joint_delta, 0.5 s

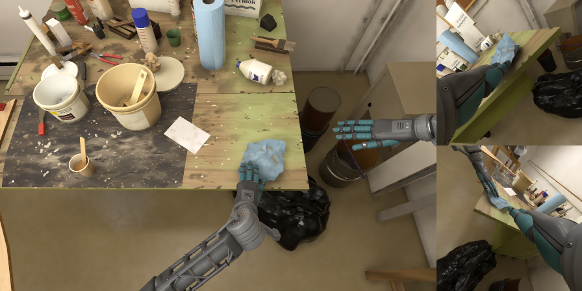R joints 95 59 -106 103 115 -40 -44, 540 -180 898, 11 6 -99, 29 95 9, 30, tips 55 104 75, 27 144 97, 5 154 102, -18 145 98. L joints 3 46 -38 133 3 -73 45, 422 172 771, 14 8 -99, -97 19 -12, 32, tips 56 -104 74, 27 -146 94, 4 -157 98, -17 -145 98. Torso joints 356. Base. Camera 193 232 1587, 46 4 -89, 1 -100 -4

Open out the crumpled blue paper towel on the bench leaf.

R500501500500500499500499i500500499m500500500r500500500 L528544507475608573418483t500500500i501506507m501508510r499500499 B500500500
